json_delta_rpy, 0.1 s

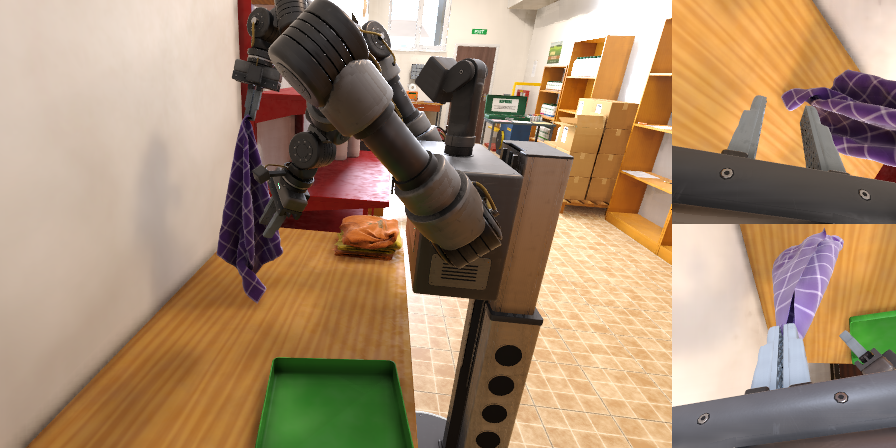R 554 -69 1299, 18 18 -97, -98 -7 -20, 2. L 459 125 1086, 49 -12 -86, 43 -83 36, 34. Base. Camera 224 930 1414, 10 -93 -36, -99 -12 4

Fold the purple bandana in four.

{"right": {"position": {"x": 4.2, "y": 6.9, "z": 0.4}, "rotation": {"roll": 0.4, "pitch": -0.6, "yaw": 0.1}, "grip": 0.00}, "left": {"position": {"x": 1.5, "y": -6.6, "z": -8.0}, "rotation": {"roll": 2.0, "pitch": -1.7, "yaw": -2.3}, "grip": 0.33}}
